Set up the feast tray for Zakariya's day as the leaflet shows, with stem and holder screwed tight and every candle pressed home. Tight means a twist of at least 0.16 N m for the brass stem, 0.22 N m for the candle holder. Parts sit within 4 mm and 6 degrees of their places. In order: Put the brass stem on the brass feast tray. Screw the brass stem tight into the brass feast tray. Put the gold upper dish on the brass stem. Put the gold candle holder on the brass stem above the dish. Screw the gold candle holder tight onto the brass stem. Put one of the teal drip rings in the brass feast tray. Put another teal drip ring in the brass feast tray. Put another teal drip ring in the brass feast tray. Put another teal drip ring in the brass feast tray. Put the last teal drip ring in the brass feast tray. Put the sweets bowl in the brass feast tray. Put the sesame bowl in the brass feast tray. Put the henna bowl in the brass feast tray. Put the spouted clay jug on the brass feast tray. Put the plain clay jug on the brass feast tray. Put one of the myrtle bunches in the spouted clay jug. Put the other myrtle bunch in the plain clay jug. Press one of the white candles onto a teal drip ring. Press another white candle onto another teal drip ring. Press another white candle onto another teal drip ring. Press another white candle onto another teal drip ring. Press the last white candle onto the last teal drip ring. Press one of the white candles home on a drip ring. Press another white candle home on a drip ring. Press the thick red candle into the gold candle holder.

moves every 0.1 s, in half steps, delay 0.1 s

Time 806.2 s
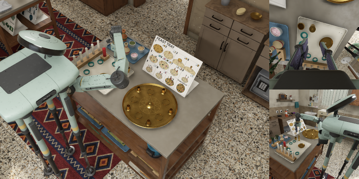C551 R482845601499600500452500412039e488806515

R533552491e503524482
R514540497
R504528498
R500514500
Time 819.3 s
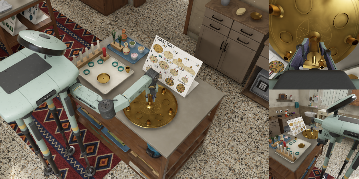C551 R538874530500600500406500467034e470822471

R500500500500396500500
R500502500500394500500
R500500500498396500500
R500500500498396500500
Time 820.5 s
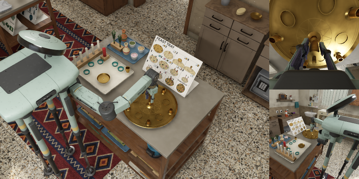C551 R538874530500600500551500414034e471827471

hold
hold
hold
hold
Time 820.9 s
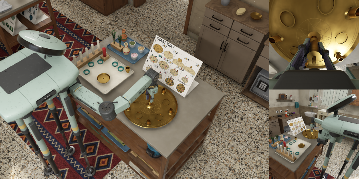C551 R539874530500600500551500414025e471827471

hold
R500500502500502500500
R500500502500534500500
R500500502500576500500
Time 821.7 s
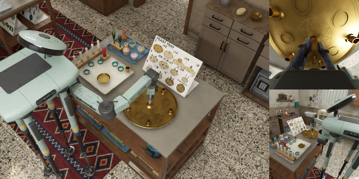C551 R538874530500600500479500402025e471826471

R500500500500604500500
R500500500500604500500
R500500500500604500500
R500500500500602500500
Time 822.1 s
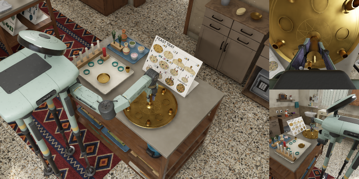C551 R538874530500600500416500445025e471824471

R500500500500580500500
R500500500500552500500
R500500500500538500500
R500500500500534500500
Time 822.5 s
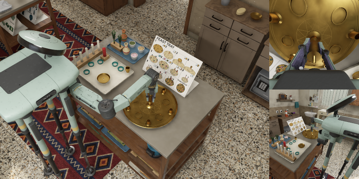C551 R539874530500600500400500495025e470823471

R500500500500534500500
R500500500500536500500
R500500500502556500500
R500500500502584500500
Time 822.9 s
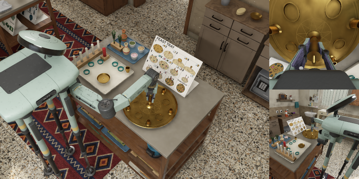C551 R539874530500600500403500522025e470822472

R498500500500600500500
R498500500500602500500
R498500500500582502500
R498500500500554502500
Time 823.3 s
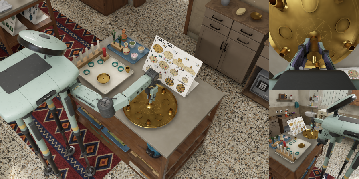C551 R539874530501600500441500581025e470819471

R498500500500538500500
R498500500500534500500
R498500500500534502500
R498500500500536502500
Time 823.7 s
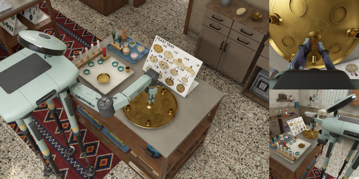C551 R539874530501600500467500594025e469818472

R498500500500556500500e500500500
R498500500500582500500
R498500500500576502500
R498500500502552502500
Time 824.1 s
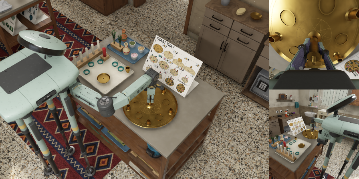C551 R539874530500600500514500599025e469817472

R498500500502538500500
R498500500500534500500
R498500500500534500500
R498500500500536500500
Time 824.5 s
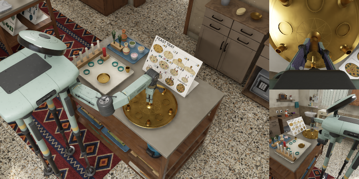C551 R539874530500600500542500591025e469815472

R498500500500556500500
R498500500500582500500
R498500500502598500500
R498500500502604500500
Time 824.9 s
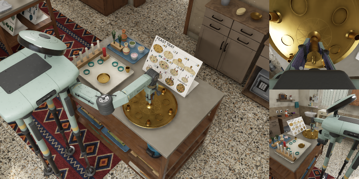C551 R539874530500600500580500560025e469813472

R498500500500602500500
R498500502500602500500
R498500502500604500500
R498500502500600500500
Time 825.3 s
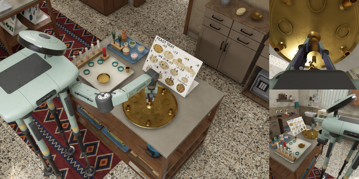C551 R539874530500600500599500486025e468808473

R498500502500568500500e500492504
R498500502500528500500
hold
hold
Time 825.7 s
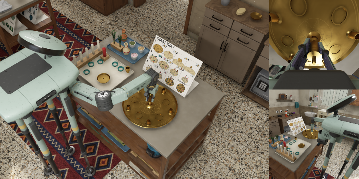C551 R539874530500600500586500449025e467806474

R500500502500500500515
R500500502500500500509
R500500500
hold
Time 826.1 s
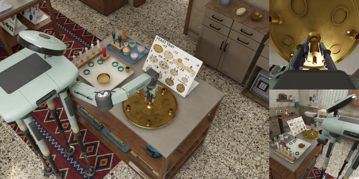C551 R538874530500600500586500448034e467806474

R500500500500482500500
R500500500500444500500
R500500500500412502500
R500500500500398502500
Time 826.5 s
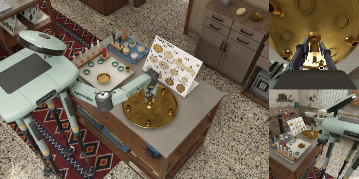C551 R538874530500600500596500473034e468807474

R500500500500394500500
R500500500500396500500
R500500500500396500500
R500500500500396500500
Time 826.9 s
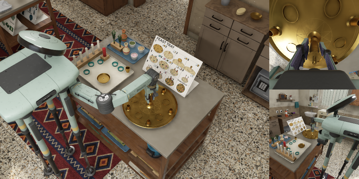C551 R538874530500600500588501547034e469811473

R500500500500394500500
R500500500500396500500
R500500500500396500500
R500500500500396500500
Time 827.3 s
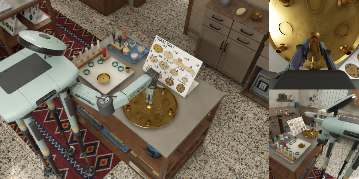C551 R538874530500600500530500596034e469815472

R500502500500396500500
R500502500500396500500
R500500500500398500500
R500500500500398500500
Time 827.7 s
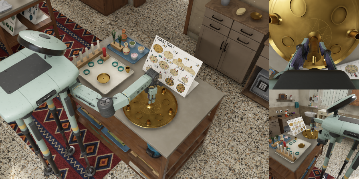C551 R538874530500600500455500589034e470818472

R500500500500396500500
R500500500500394500500
R500500500500398500500
R500500502500398500500
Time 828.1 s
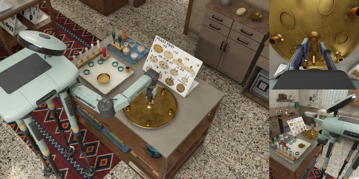C551 R538874530500600500405500532034e470821471

R500500502500396500500
R500500500500396500500
R500500498500398500500
R500500500500396500500
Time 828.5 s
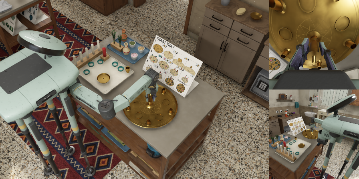C551 R538874530500600500410500457034e470823471

R500500500500396500500
R500500500500396500500
R500500500500396500500
R500500500500394500500
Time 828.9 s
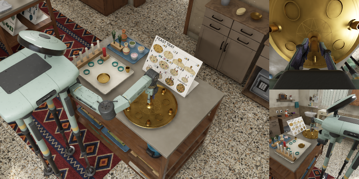C551 R538874530500600500465500406034e471825471

R500500500500398500500
R500500500500398498500
R500500500500412498500
R500500500500452500500
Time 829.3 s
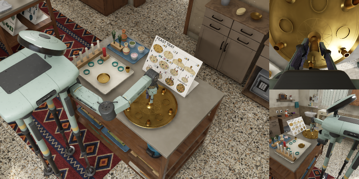C551 R538874530500600501539500408034e471827471

hold
hold
R500500500498502500480
hold
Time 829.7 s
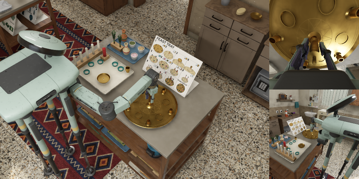C551 R538874530500600500551500414034e471827471

R500500500500500500500
hold
hold
hold
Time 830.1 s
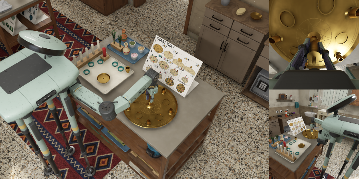C551 R539874530500600500551500414025e471827471

R498500502500502500500
R498500502500534500500e498506498
R498500502500576500500
R500500502500598500500
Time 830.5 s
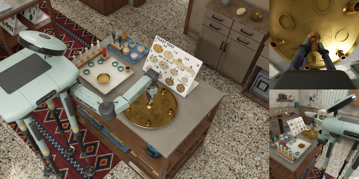C551 R539874530500600500535500406024e471827471

R500500502500604500500
R500500502500604500500
R500500502502604500500
R500500502502604500500
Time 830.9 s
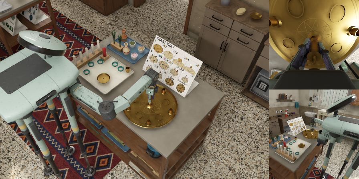C551 R539874530500600500460500408024e471826471

R500500500502604500500
R500500500502604500500
R500500500500602500500
R500500500500578500500
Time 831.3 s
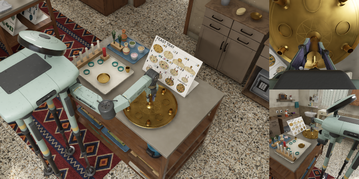C551 R538874530500600500407500462024e470824471

R500500500500554500500
R500500500500540500500
R500500500500536500500
R500500500500534500500e502504500
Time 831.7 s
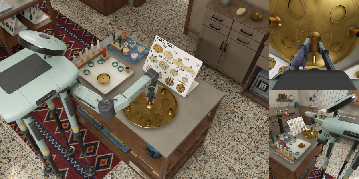C551 R539874530500600500400500501024e470822471

R500500500500532500500
R500500500500534500500
R500500500500536500500
R500500500500534500500
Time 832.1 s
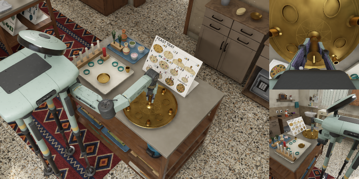C551 R539874530500600500404500527024e470822471

R500500500500534500500
R500500500500534500500
R500500500500536500500
R498500500500556500500
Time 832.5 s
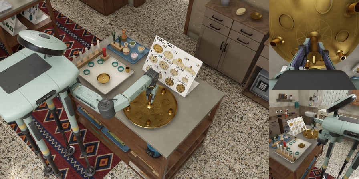C551 R539874530500600500414500550024e470821471

R498500500500582500500
R498500500500578500500
R498500500500554500500
R498500500500536500500
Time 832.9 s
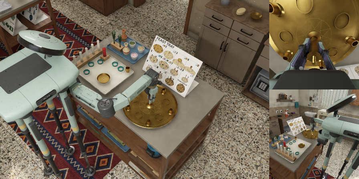C551 R539874530500600500449500586024e470819471

R498500500500534500500
R498500500500534500500
R498500500500536500500
R498500500500556502500
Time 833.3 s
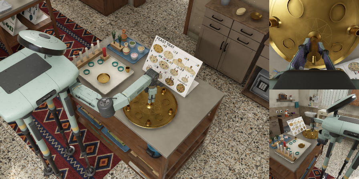C551 R539874530501600500473500596024e470818471

R498500500500584502500
R498500500500600500500
R498500500500602500500
R498500500500604500500
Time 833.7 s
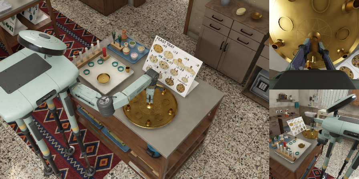C551 R539874530501600500535500594024e469816472

R498500500502602500500e498490502
R498500500502602500500
R498500500502604500500
R498500500500604500500
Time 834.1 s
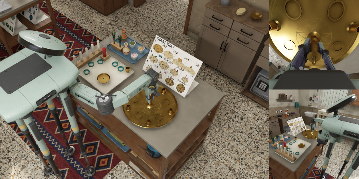C551 R539874530500600500590500543024e469813472

R498500500500604502500
R498500500500604502500
R498500502500600500500
R498500502500570500500
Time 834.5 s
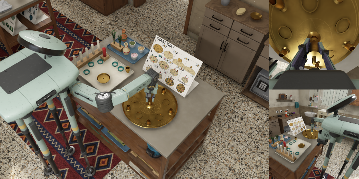C551 R539874530500600500595500468024e468808474

R498500502500528502500
hold
hold
R498500500500500500514
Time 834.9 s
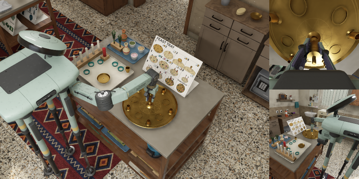C551 R539874530500600500586500448024e468805474

R498500500500500500509
hold
hold
R500500502502482500500
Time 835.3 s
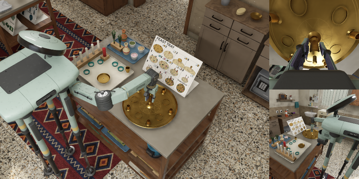C551 R538874530500600500586499448034e467805474

R500500502502444500500e506522495
R500500500500412500500
R500500498498398500500
R500502500500396500500
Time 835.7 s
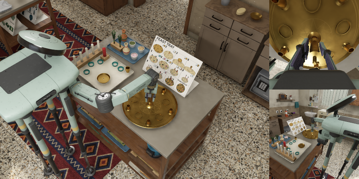C551 R538874530500600500600500492034e468809473

R500500500500398500500
R500500500500396500500
R500500500500396500500
R500500500500396500500
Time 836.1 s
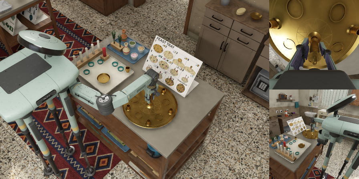C551 R538874530500600500577500563034e469813472

R500500500500396500500
R500500500500396498500
R500500500500396500500
R500502500500396500500
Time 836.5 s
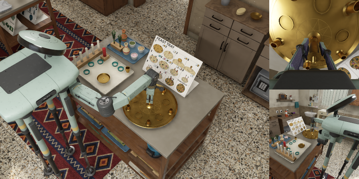C551 R538874530500600500511500599034e469816472

R500500502500396500500
R500500500500396500500
R500500500500396500500
R500500500500396498500
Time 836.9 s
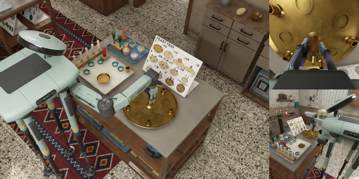C551 R538874530500600500439500579034e470819471

R500500500500396498500
R500500500500398500500
R500500500500396500500
R500500500500398500500e504518500
